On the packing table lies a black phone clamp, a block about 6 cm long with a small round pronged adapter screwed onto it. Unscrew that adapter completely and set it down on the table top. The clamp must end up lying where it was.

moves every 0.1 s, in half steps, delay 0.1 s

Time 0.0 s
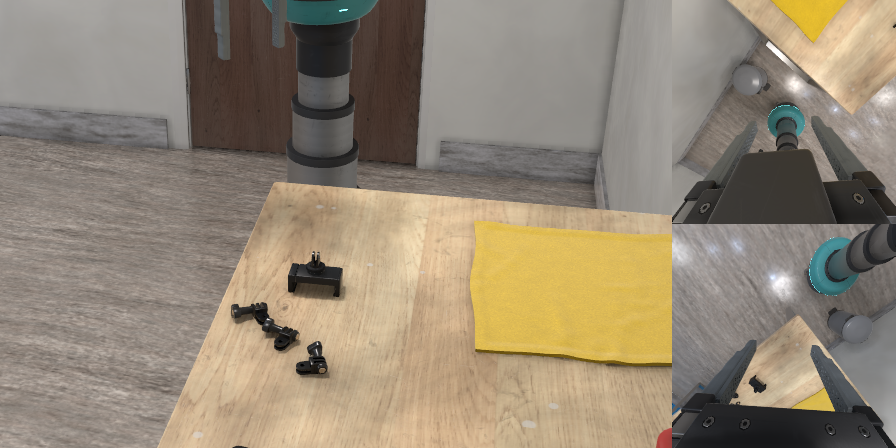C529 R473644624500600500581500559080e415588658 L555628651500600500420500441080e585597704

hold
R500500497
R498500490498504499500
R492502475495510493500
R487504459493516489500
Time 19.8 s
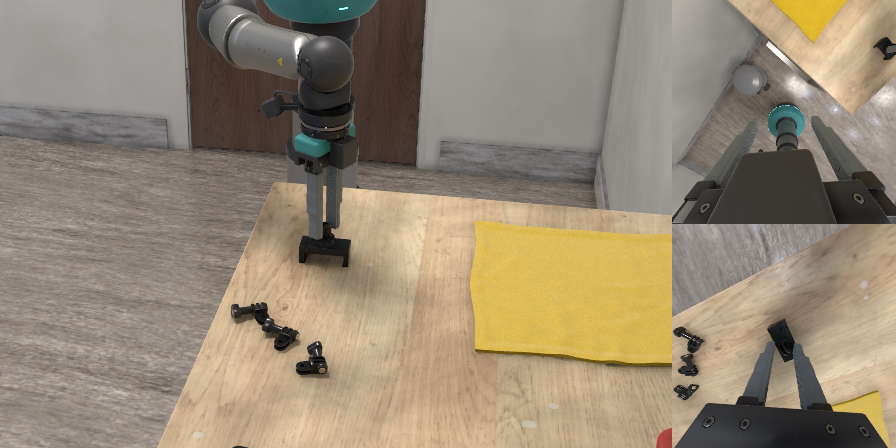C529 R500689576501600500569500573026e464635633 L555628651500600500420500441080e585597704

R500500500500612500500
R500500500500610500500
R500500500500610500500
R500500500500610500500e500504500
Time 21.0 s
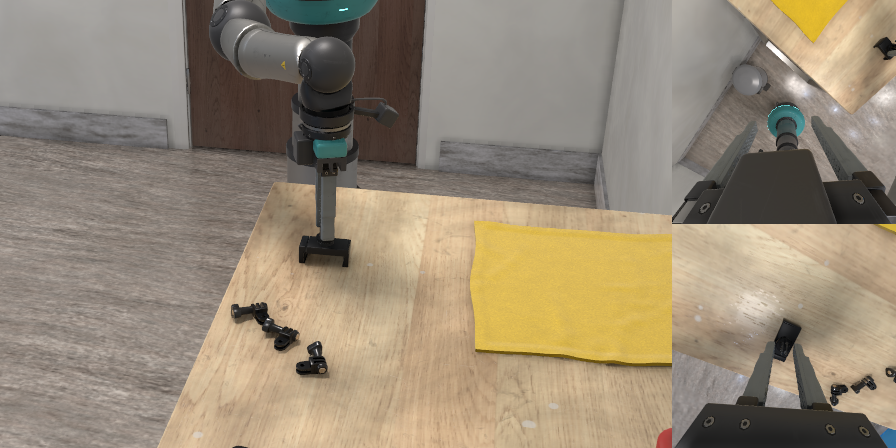C529 R500690576500600500517500401026e468640635 L555628651500600500420500441080e585597704

R500500500500500500473
hold
hold
hold
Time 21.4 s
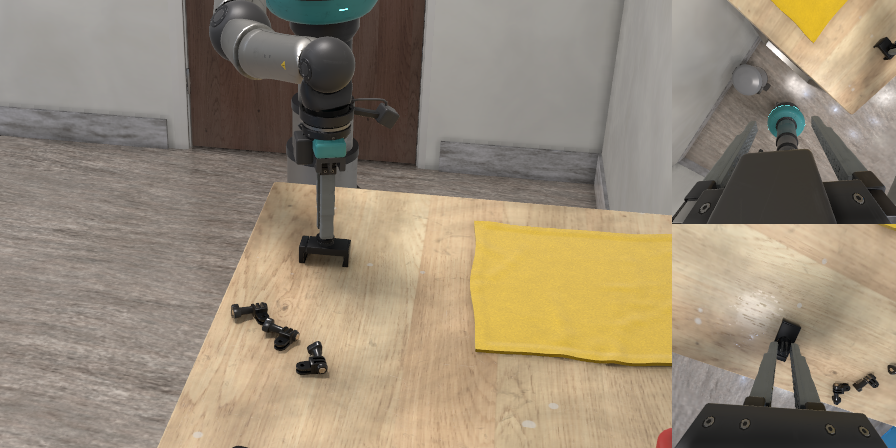C529 R500690576500600500516500401009e468640635 L555628651500600500420500441080e585597704

hold
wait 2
R500506500
R500510500500494500500
R500510500500464500500
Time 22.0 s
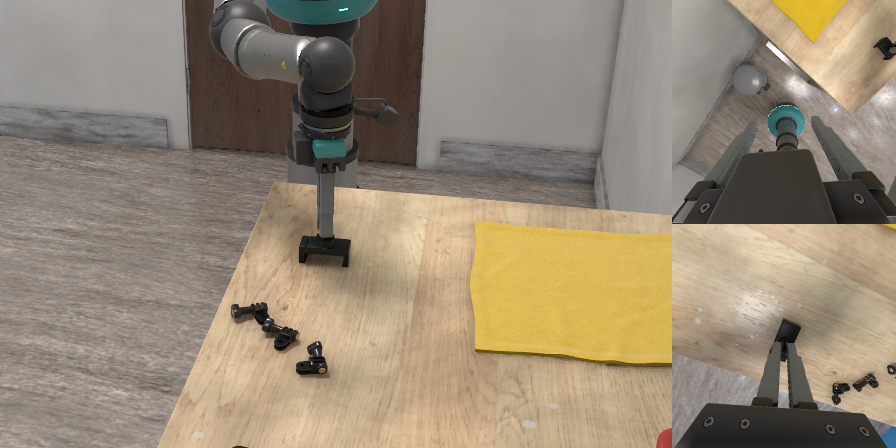C529 R500690576500600500517500402008e468640634 L555628651500600500420500441080e585597704

R500512500500432500500
R499510502500410500500
R499510502500398500500
R499510502502392501500
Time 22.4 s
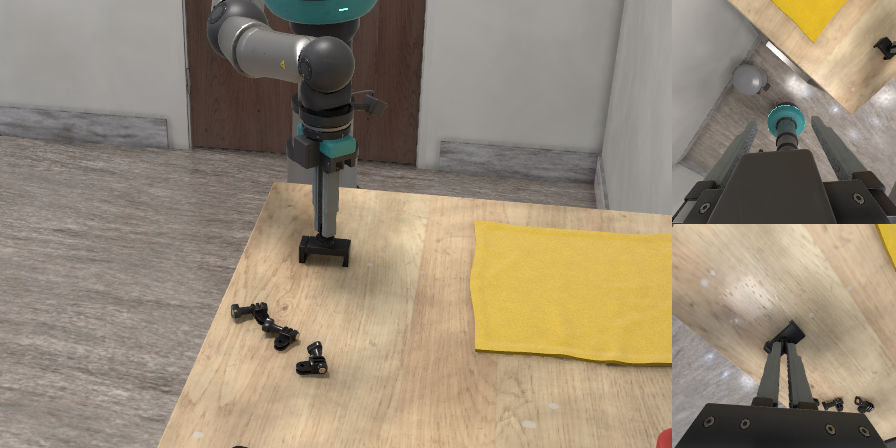C529 R500689576501600500563499423008e467639634 L555628651500600500420500441080e585597704

R499510502500390503500
R499510502500392500500e487492497
R499510502502390501500
R499510502502390501500
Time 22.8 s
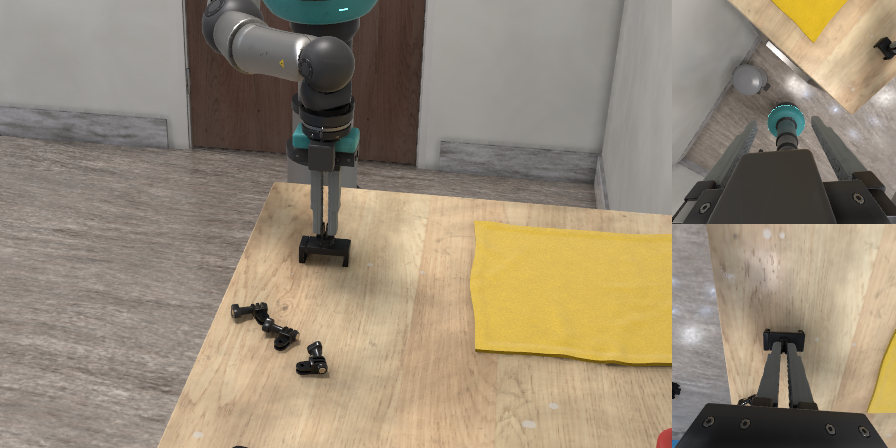C529 R500689576501600500600499502008e466636633 L555628651500600500420500441080e585597704

R500510500500392500500
R499510502500392500500
R499510502499392502500
R499510502500392500500
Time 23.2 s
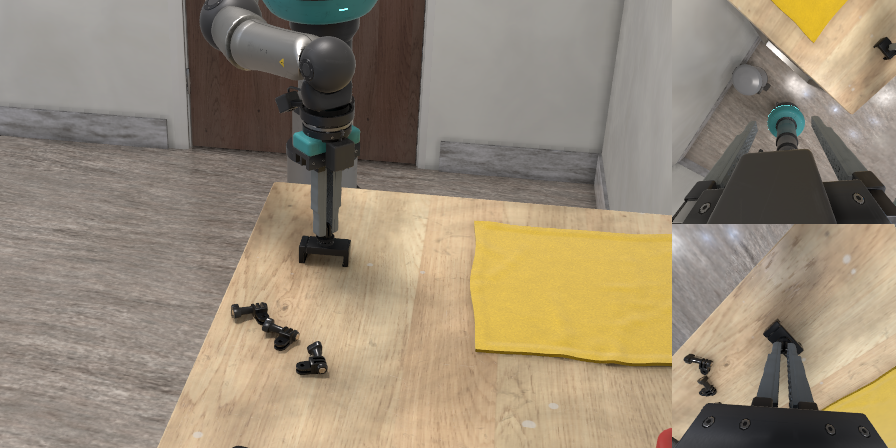C529 R500689576500600500569500572008e465635633 L555628651500600500420500441080e585597704

R500510500500390500500
R499510502500392500500
R499510502500390500500
R499510502500392500500
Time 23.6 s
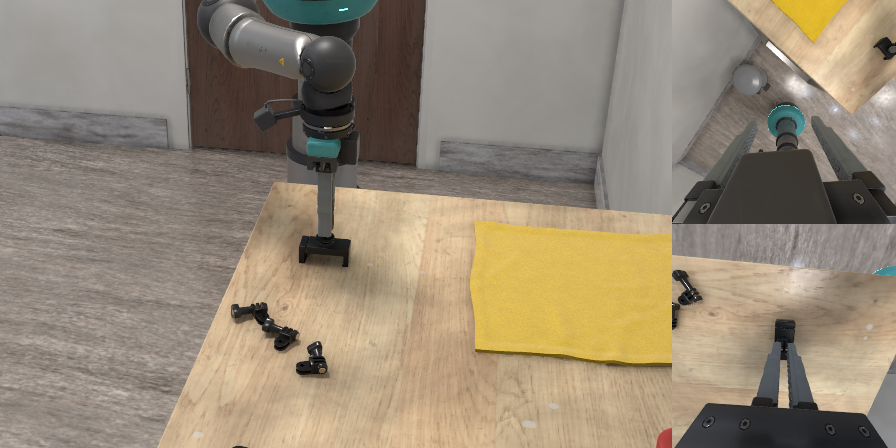C529 R500689576500600500506500600008e464634633 L555628651500600500420500441080e585597704

R500510500500392500500
R500510500500392500500
R499510502500390500500
R499510502500392500500
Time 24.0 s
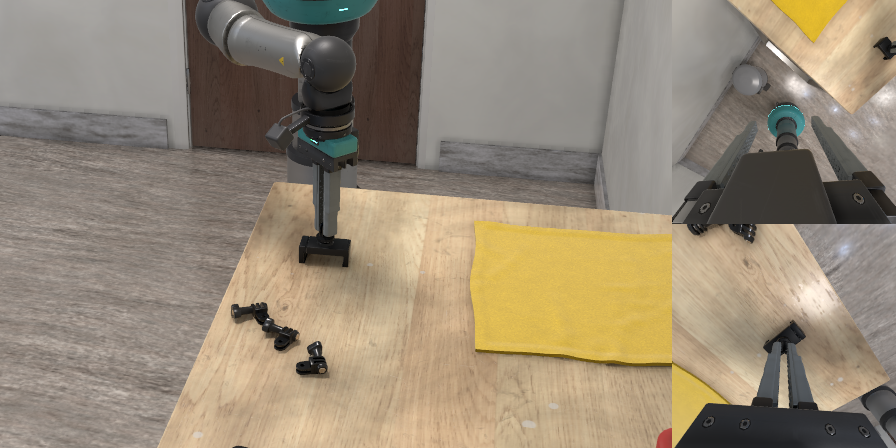C529 R500689576500600500433500574008e464633633 L555628651500600500420500441080e585597704

R500508500500394500500
R500510500500400500500e497492497
R500510500500412500500
R500510500500438500500
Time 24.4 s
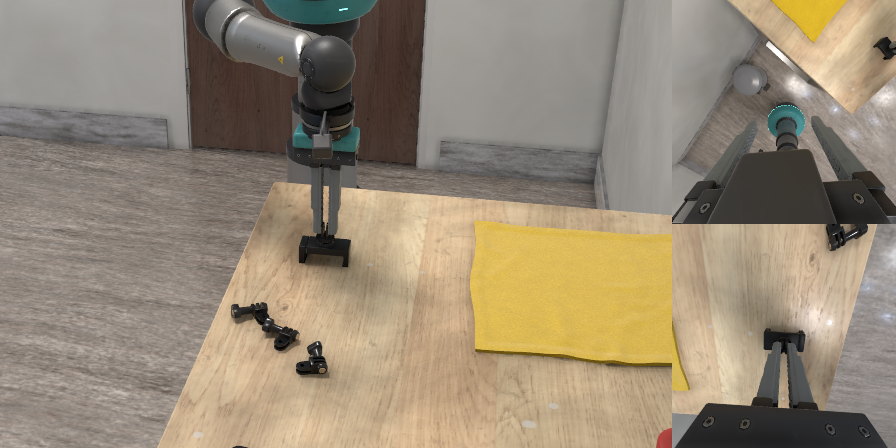C529 R500689576500600500400500501008e463631632 L555628651500600500420500441080e585597704

R500508500500460500500
R500504500500480500500
R498498499500494500518
hold
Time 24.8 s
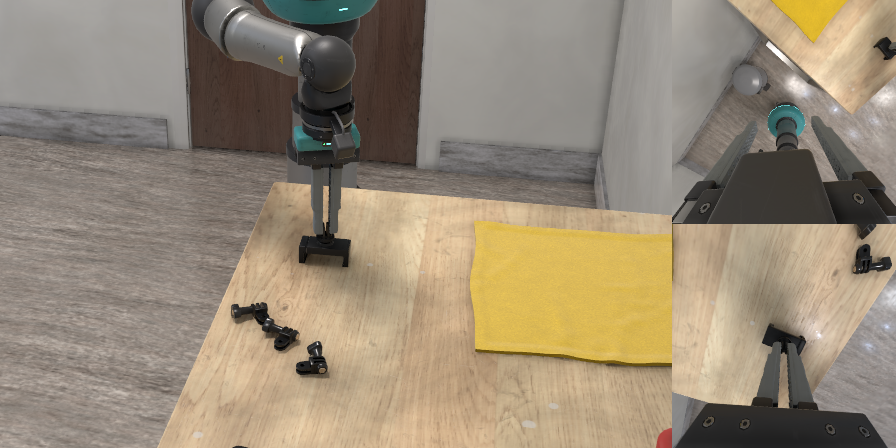C529 R500689576500600500401500483013e463631632 L555628651500600500420500441080e585597704

hold
hold
hold
hold
R500500500500542500500
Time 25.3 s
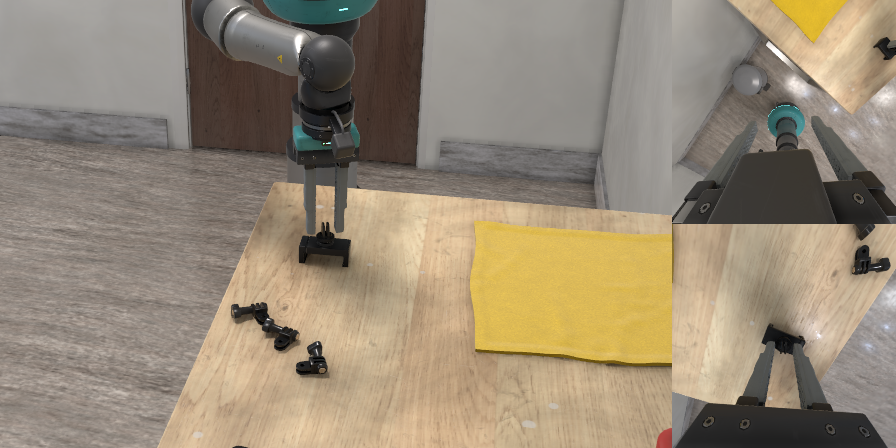C529 R500689576500600500401500483026e462631632 L555628651500600500420500441080e585597704

R500500500500584500500
R502500501500604500500
R500500500502610501500
R500500500502612501500
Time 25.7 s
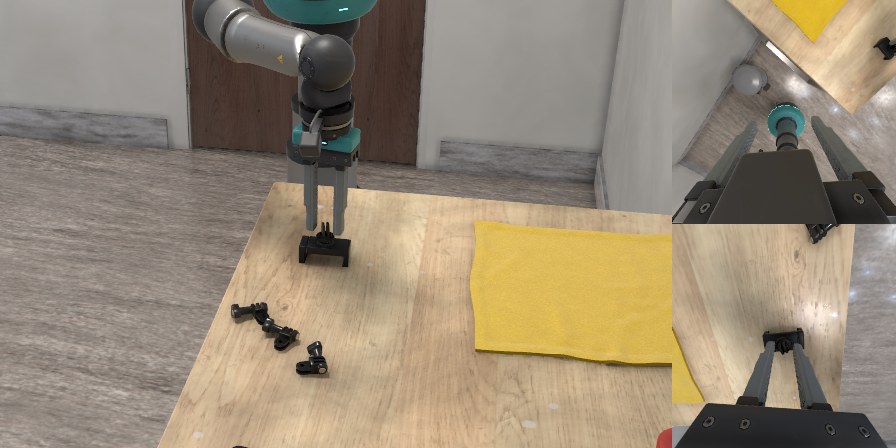C529 R500689576500600500414500551026e463632632 L555628651500600500420500441080e585597704

R501500498500612500500
R500500500500610500500
R499500502500612500500e497502500
R499500502500612500500
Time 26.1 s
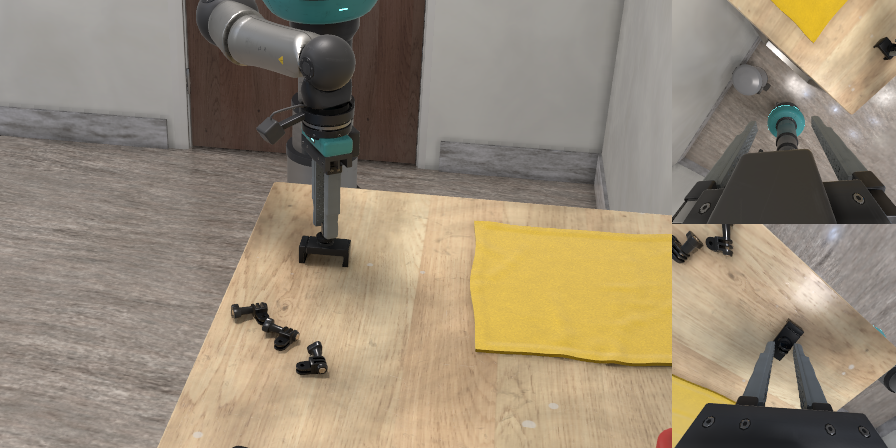C529 R500689576500600500481500598026e464633633 L555628651500600500420500441080e585597704

R500500500500612500500
R500500500500610500500
R500500500500612500500
R500500500500612500500
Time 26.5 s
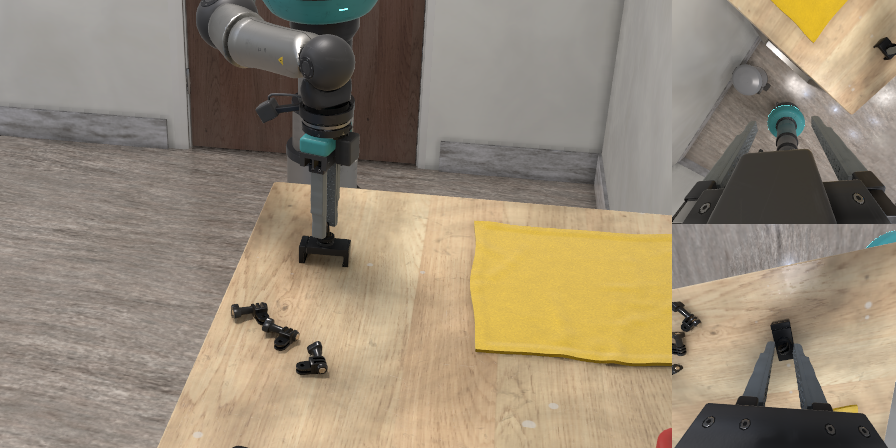C529 R500689576500600500560500580026e464635633 L555628651500600500420500441080e585597704

R500502500502608501500
R500502500500594500500
R500500500500574500500
R498500499500544500500
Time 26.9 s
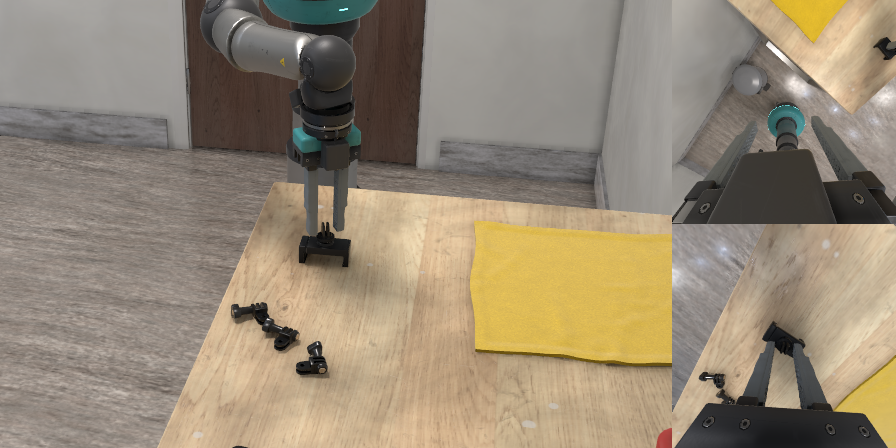C529 R500689576500600500596500529026e465636633 L555628651500600500420500441080e585597704

hold
hold
R500500500500498500473
hold
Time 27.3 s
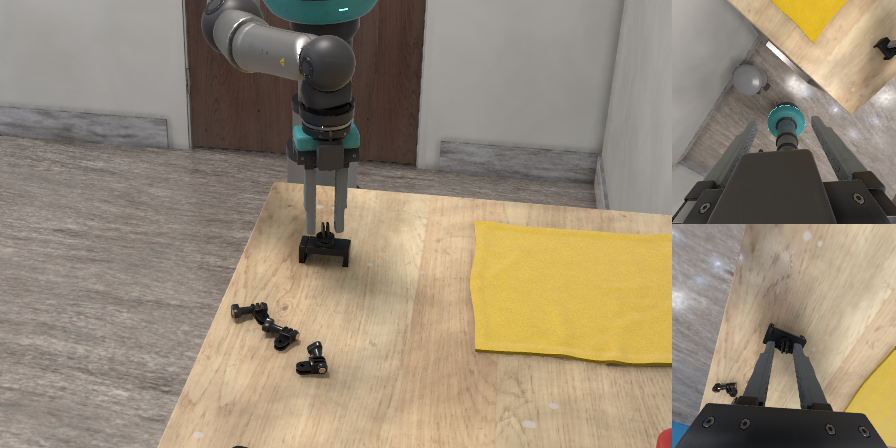C529 R500689576500600500599500517020e466637633 L555628651500600500420500441080e585597704

R500500500500500500500
hold
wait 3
R500506500
R500510500500494500500
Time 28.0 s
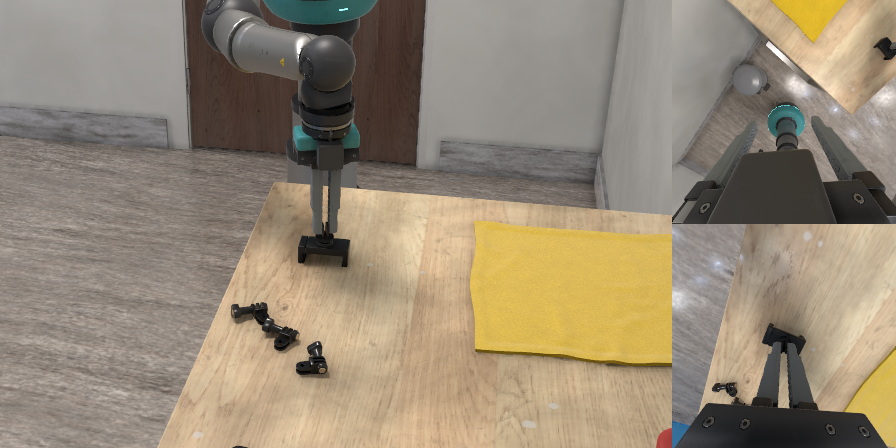C529 R500689576500600500599500517008e466637633 L555628651500600500420500441080e585597704

R502512501500466500500
R502512501500432500500
R502512501502408501500
R499512502502396501500
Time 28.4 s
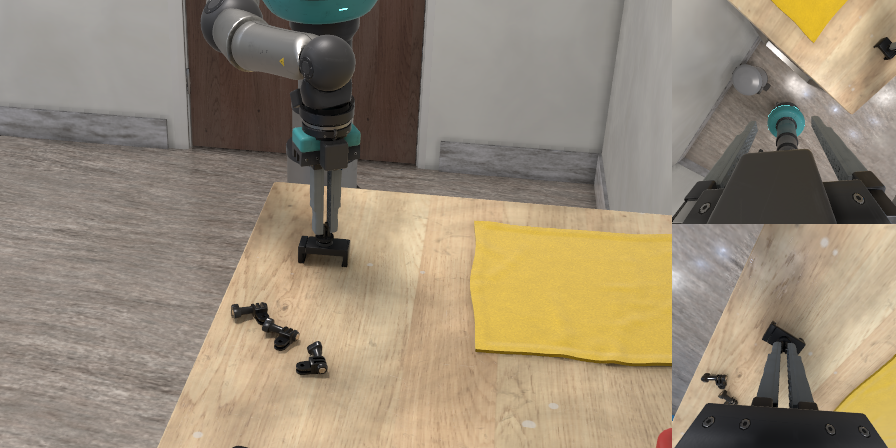C529 R500689576500600499591500541008e465636633 L555628651500600500420500441080e585597704

R499512502500392500500e488494498
R499512502500390500500
R499512502502392501500
R499512502502392501500
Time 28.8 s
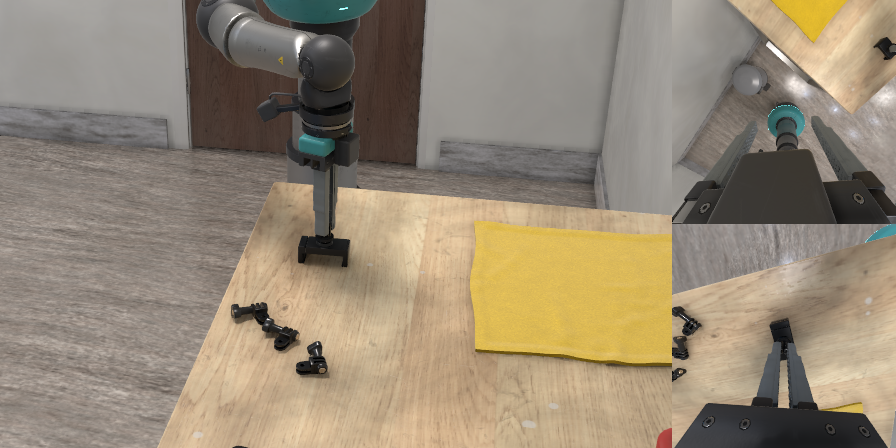C529 R500689576500600499536500593008e464634633 L555628651500600500420500441080e585597704

R499512502502390501500
R500512500500390500500
R500512500500390500500
R500512500500390500500
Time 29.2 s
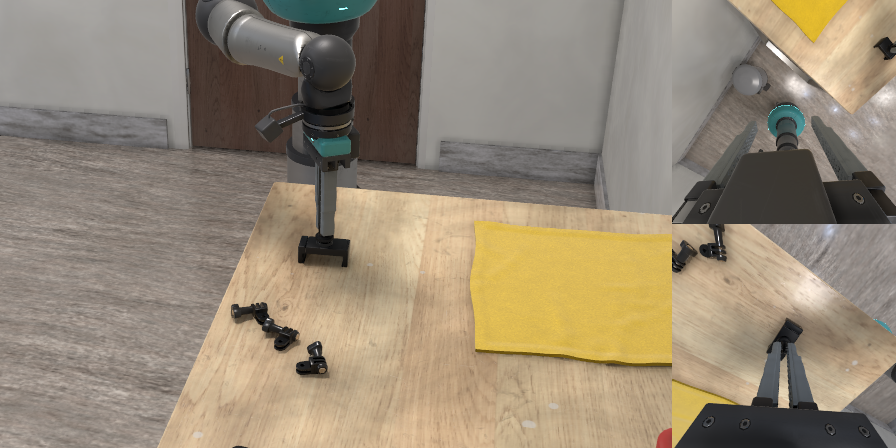C529 R500689576500600500458500591008e464633633 L555628651500600500420500441080e585597704

R500512500500392500500
R500512500500392500500
R501512498500400500500
R503512500500412500500
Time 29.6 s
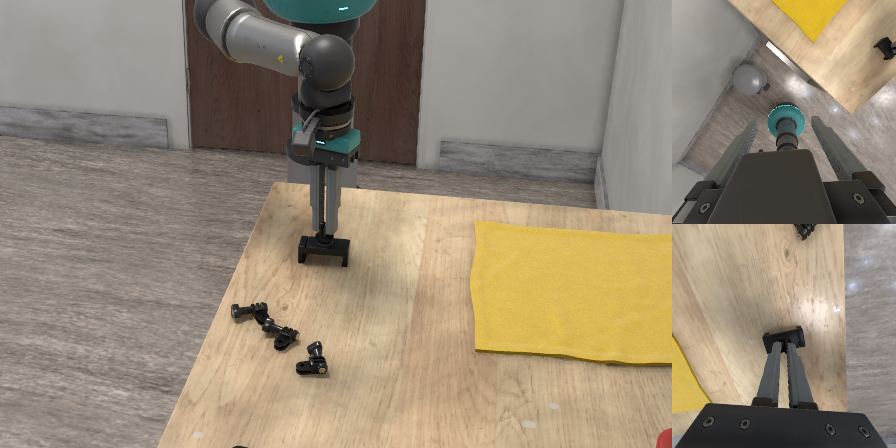C529 R500689576500600500406500534008e463632632 L555628651500600500420500441080e585597704

R503512500500436500500
R501510498500460500500
R501504498500480500500
R503496500
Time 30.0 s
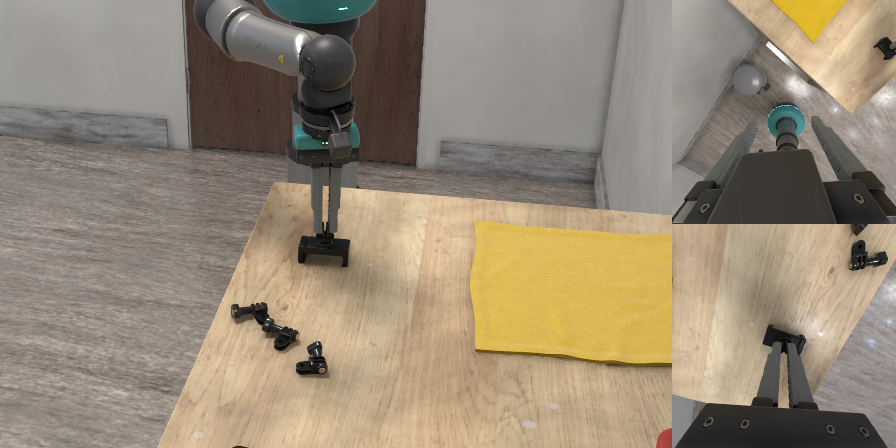C529 R500689576500600500401500484008e463632632 L555628651500600500420500441080e585597704

R502486501
R499478504
R497484503
hold
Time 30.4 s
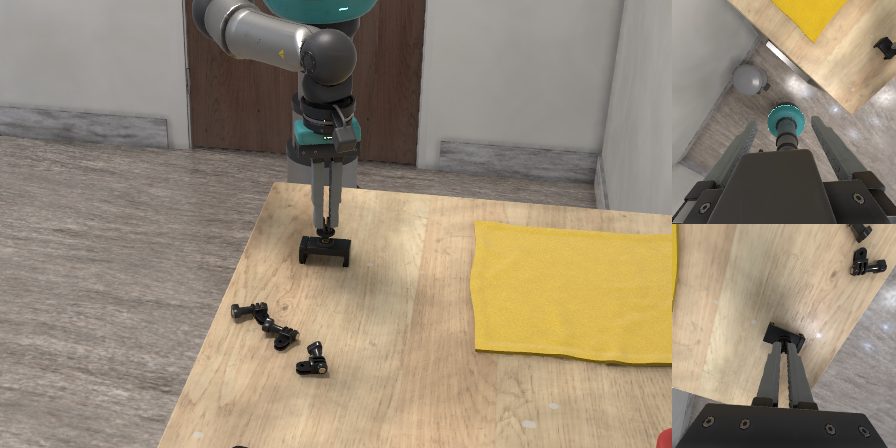C529 R500686576500600500401500483008e462631632 L555628651500600500420500441080e585597704

hold
hold
R503494513500508500500
R506490528500518500500e470500502
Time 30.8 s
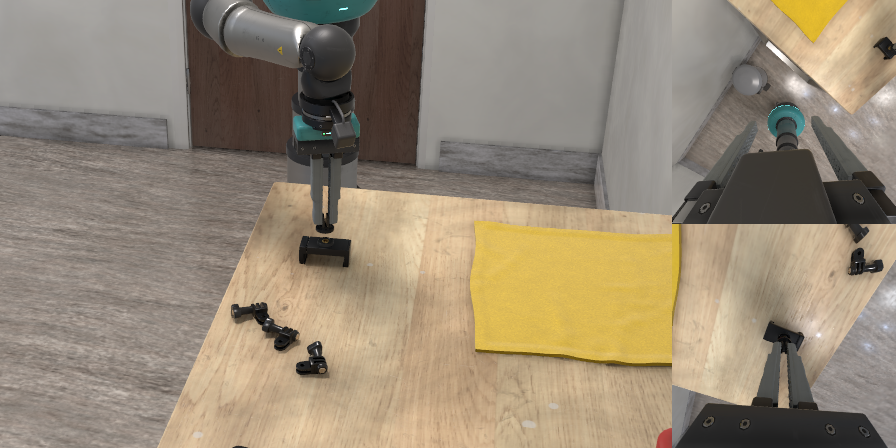C529 R500686576500600500401500484008e461631632 L555628651500600500420500441080e585597704

R506494546500526500500
R507504558500528500500
R507520555503528500500
R507534545503524500500
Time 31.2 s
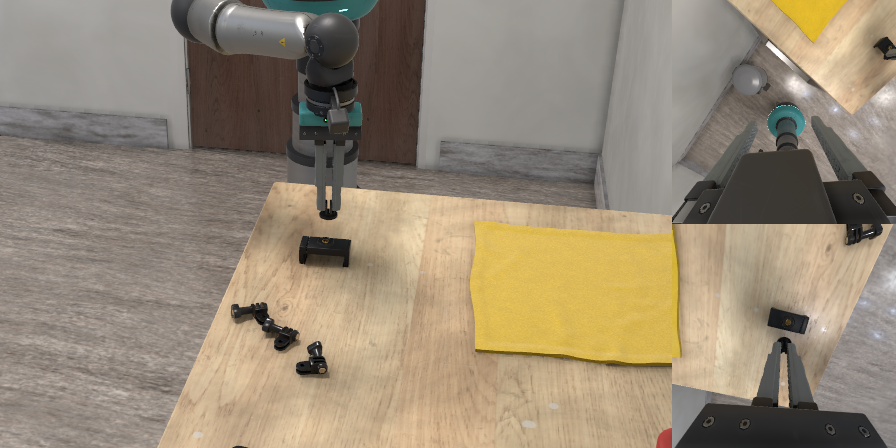C529 R502685587500600499400500502008e452634634 L555628651500600500420500441080e585597704

R506540528500516500500
R504538514500508500500
R502528504
R501520498
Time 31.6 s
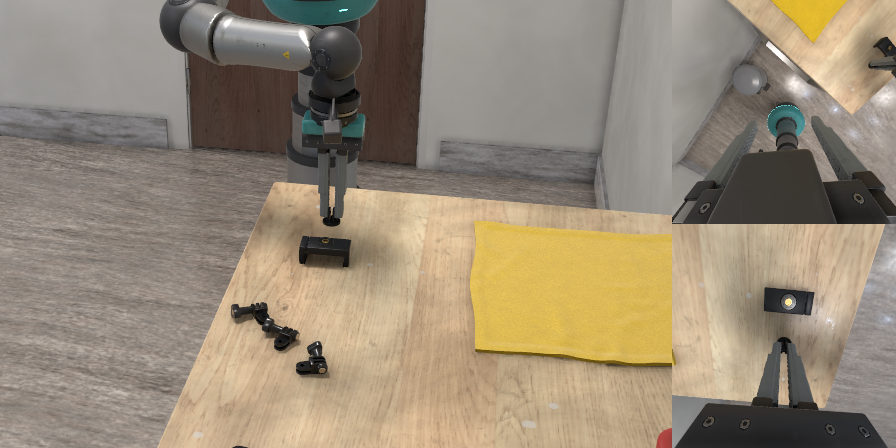C529 R503693592500600500401500513008e451637635 L555628651500600500420500441080e585597704

R501516498
R500512500
hold
R500502500
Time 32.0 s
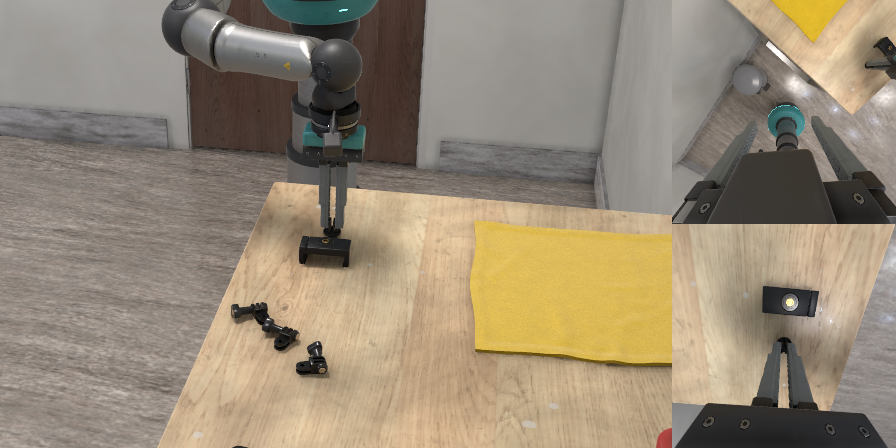C529 R503696592500600500401500513008e451638635 L555628651500600500420500441080e585597704

hold
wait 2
R500502500
R497504500500500500523
R497504500
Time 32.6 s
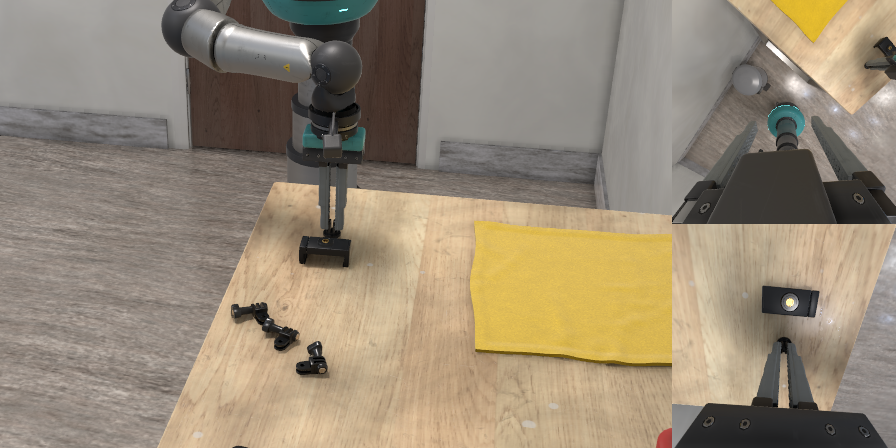C529 R503697592500600500401500513014e451638635 L555628651500600500420500441080e585597704

hold
hold
R500498500500500500540
R498486499500500500540
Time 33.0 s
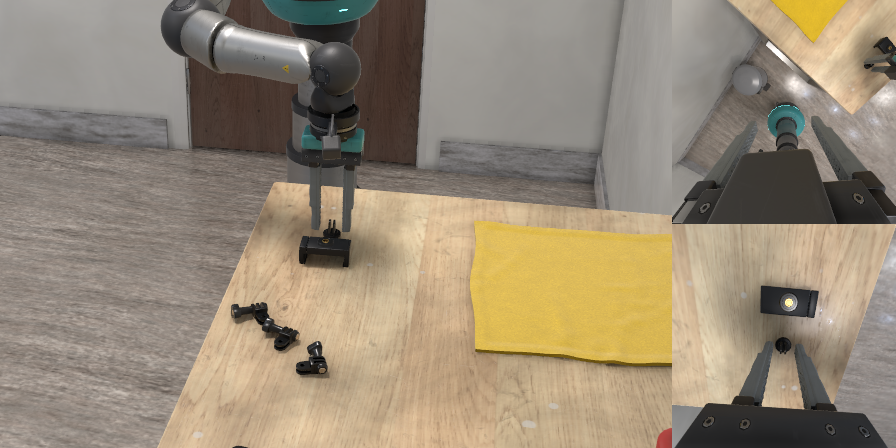C529 R502697592500600500401500513040e451638635 L555628651500600500420500441080e585597704

R497472495500500500540
R497468485492500501500
R496470476485500503500
R493480464477500502500
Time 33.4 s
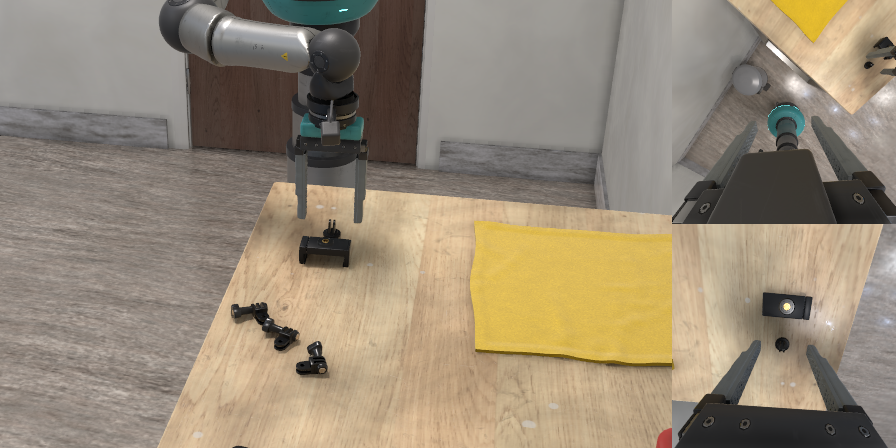C529 R502691589499600494401500513076e450636635 L555628651500600500420500441080e585597704

R492488452472500503500
R492498452472500503500
R497502459476498504500
R497506472482500503500
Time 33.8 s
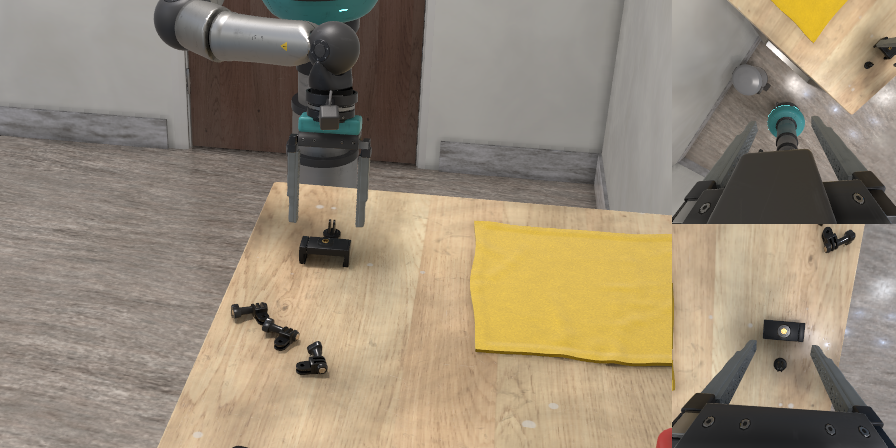C529 R500689580497597477401500512080e449635635 L555628651500600500420500441080e585597704

R501504483487500503500
hold
R501502498497500500500
hold
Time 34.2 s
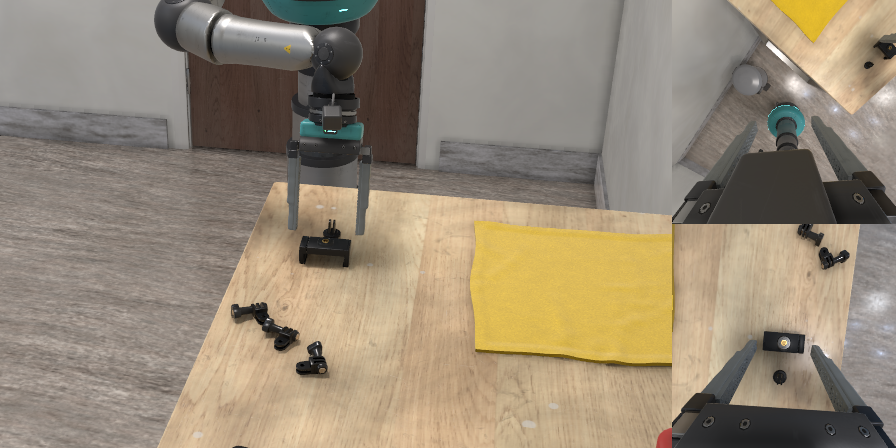C529 R501690577496595470401500512080e449636635 L555628651500600500420500441080e585597704

hold
R498510499
R499522494
R499530492
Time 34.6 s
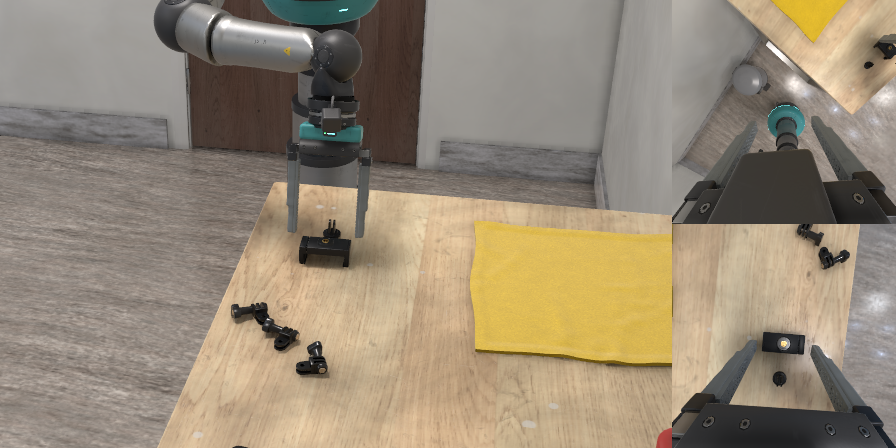C529 R500692576496595469401500512080e449637636 L555628651500600500420500441080e585597704

R500530490
R501522493
R498514496
R500506497
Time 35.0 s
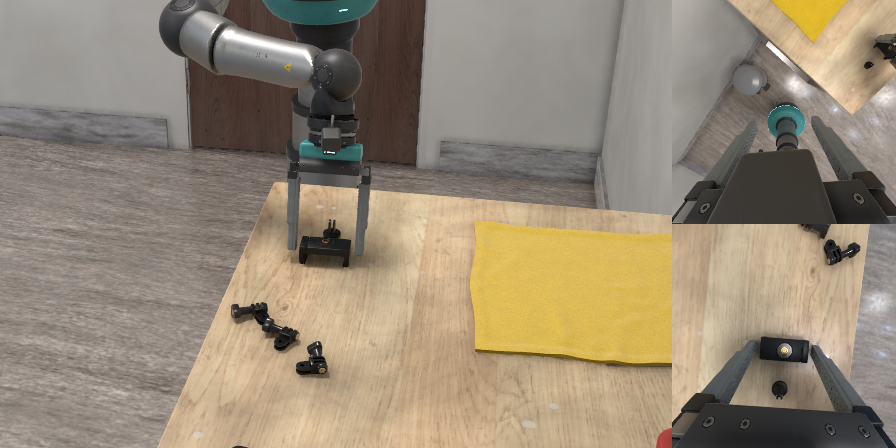C529 R500697575496595469401500512080e450639636 L555628651500600500420500441080e585597704

hold
hold
R500500500500500500460
R500500500500500500460
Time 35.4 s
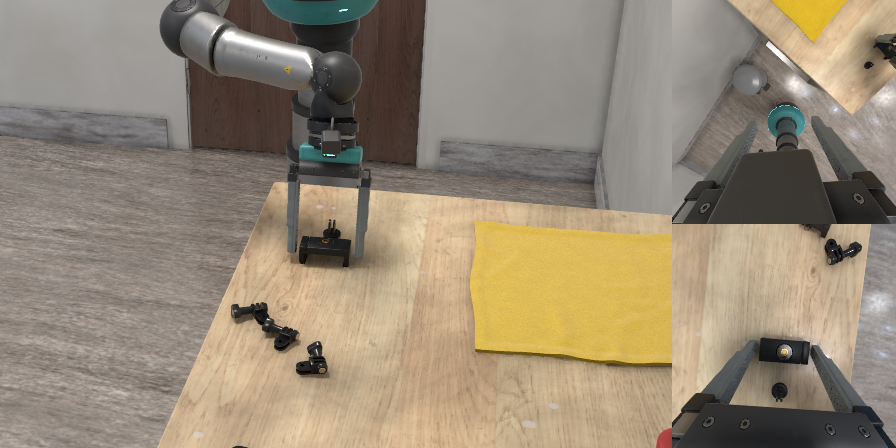C529 R500698575496595469401500512075e450639636 L555628651500600500420500441080e585597704

R500500500500500500460
R500500500500500500460
R500500500500500500490
R500500500500500500490
R500500500500500500490
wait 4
R500494500
R499488494
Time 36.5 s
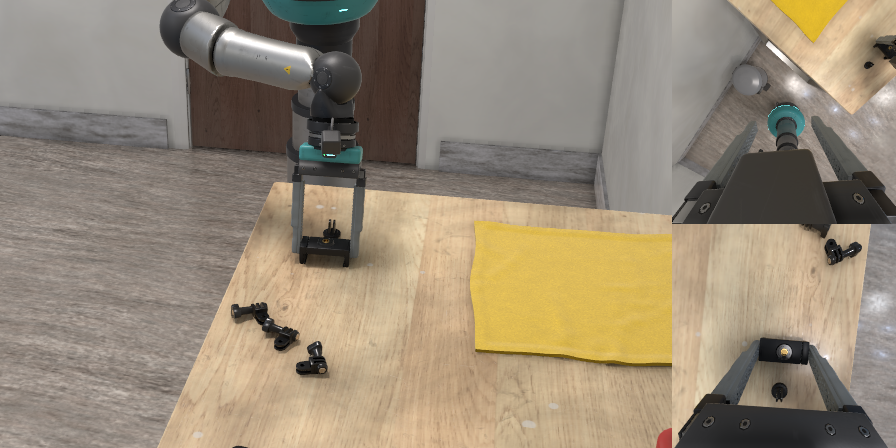C529 R500698575496595469401500512067e450639636 L555628651500600500420500441080e585597704

R497486482
R495490468500502500500
R494494451
R491500441500502500500
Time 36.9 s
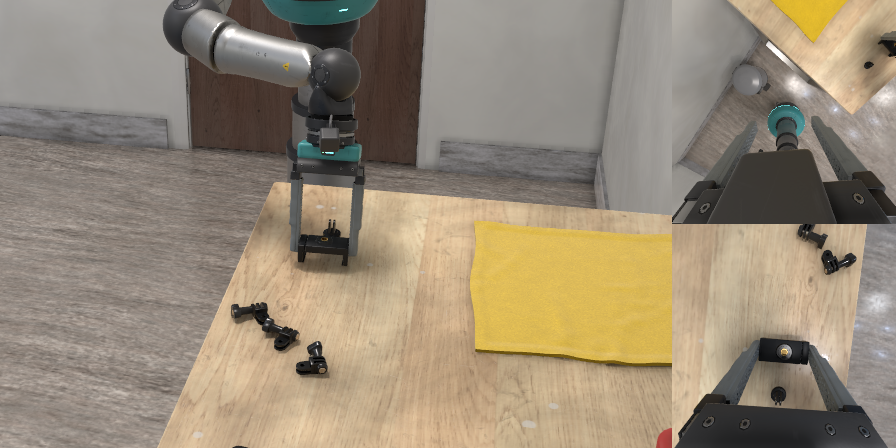C529 R500695570496595470401500513067e455637634 L555628651500600500420500441080e585597704

R491504441
R493508448
R493510464
R495512478497502500500
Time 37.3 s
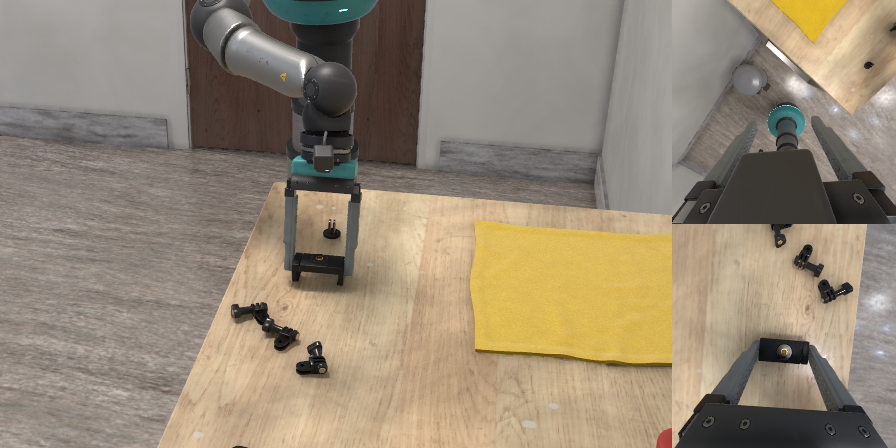C529 R498696559496595470401500514067e463635633 L555628651500600500420500441080e585597704

R496508489
R498506496
hold
hold
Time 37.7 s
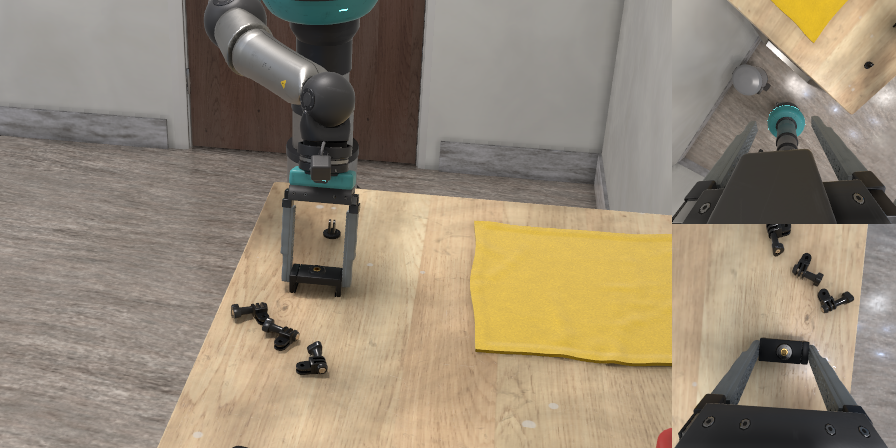C529 R498698556495595469401500515067e467635633 L555628651500600500420500441080e585597704

R500504500500500500514
hold
hold
hold
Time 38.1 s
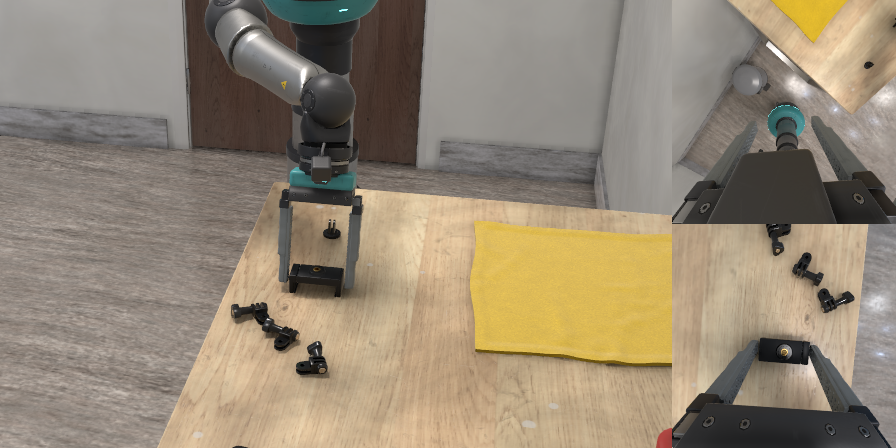C529 R498698556495595469401500515079e467635633 L555628651500600500420500441080e585597704

R499498502
R501486506
R501468511
R503446518
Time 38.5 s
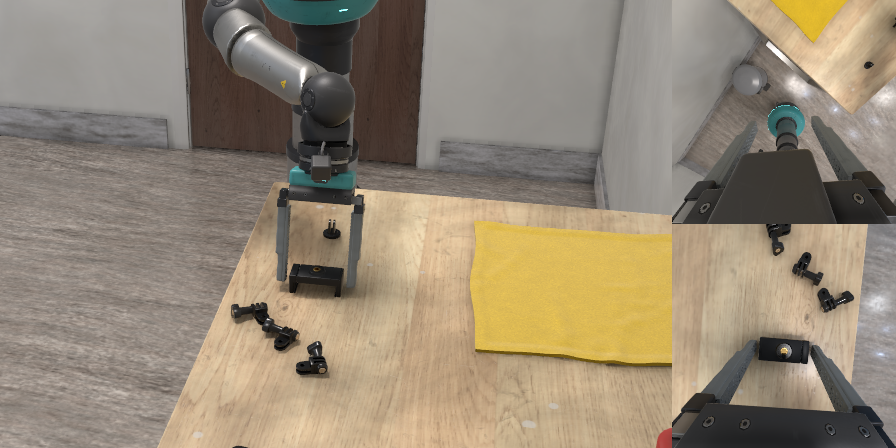C529 R498696557495595469401500515080e464635633 L555628651500600500420500441080e585597704

R503432525
R503420525
R503418525
R505432519
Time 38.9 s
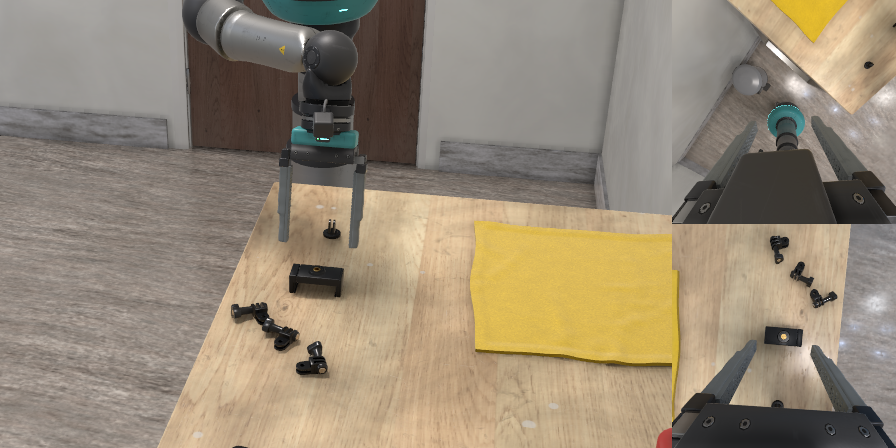C529 R498681562495595469401500515080e457630632 L555628651500600500420500441080e585597704

R504452514
R502476507
R500492503
hold
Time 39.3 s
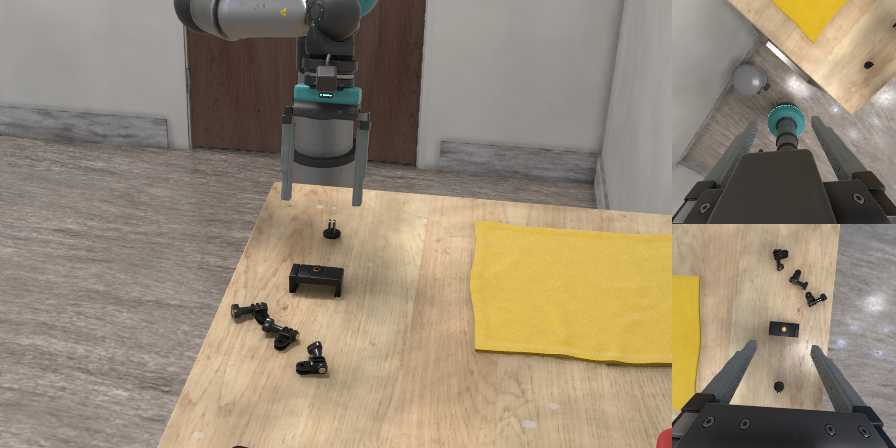C529 R499672564495595469401500515080e456628632 L555628651500600500420500441080e585597704

hold
hold
hold
hold
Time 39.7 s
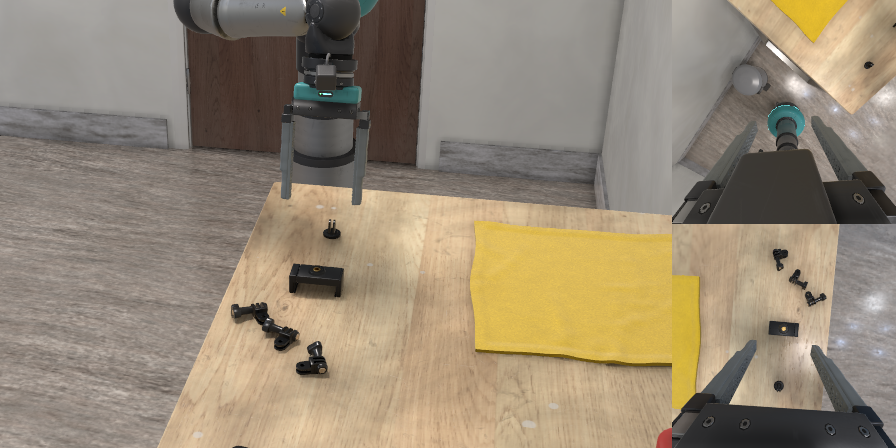C529 R499672564495595469401500515080e456628632 L555628651500600500420500441080e585597704

hold
hold
hold
